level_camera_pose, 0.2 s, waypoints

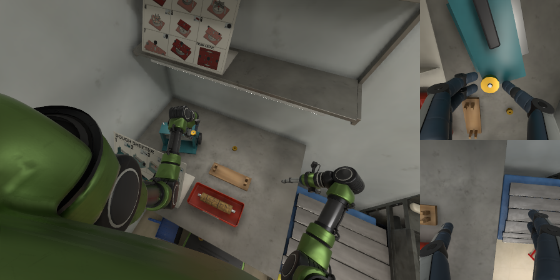R 427 805 261, 8 98 16, 96 -3 -27, 126, tips 0 -75 146, 12 74 147, -12 74 147. L -97 812 573, 0 100 0, 52 0 85, 41, tips 0 30 145, 12 -29 147, -12 -28 146. Base. Head 26 57. Camera 1834, 0 84 54, 100 0 0
R607701315508598516596497473126t500500500i500500500m500500500 L476703393500600500552500585041t500500500i500500500m500500500 B500500500 E500500

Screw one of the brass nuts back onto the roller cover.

L476703394500600500532500595042m500499500 E499500
